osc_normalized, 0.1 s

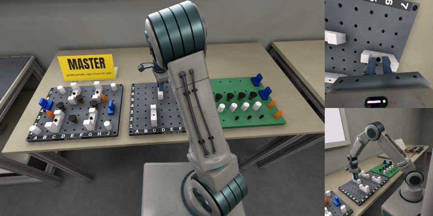R 549 153 61, 0 1 -100, 95 32 0, 19. Base. Head -1 54. Camera -4 149 645, 58 -1 -81, -1 -100 0

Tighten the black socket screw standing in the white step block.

[0.000, -0.001, 0.005, 0.000, -0.007, 0.073, 0.99, 0.000, 0.000, 0.000, 0.000, 0.000]
